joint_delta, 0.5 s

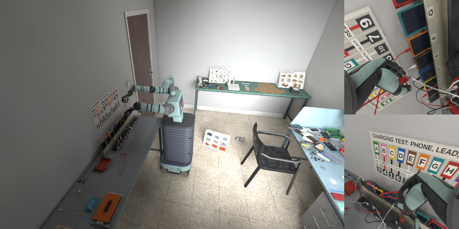R joints 108 6 -45 54 84 -83 98, 554 235 1194, -9 58 -81, 99 11 -3, 0, tips 14 32 90, 16 44 91, 5 38 54. L joints 105 43 -104 103 85 -129 98, 571 216 1011, 15 90 -41, -99 16 0, 28, tips 12 -19 105, 18 -60 105, 4 -60 106. Torso joints 236. Base. Camera -341 1748 2147, 19 -81 -55, -98 -22 -1

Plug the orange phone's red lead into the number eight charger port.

R500500500501500500500501t501504498i501496498m500500500 L506493500501514490510489t501491498i500505499m500503500 B500500500
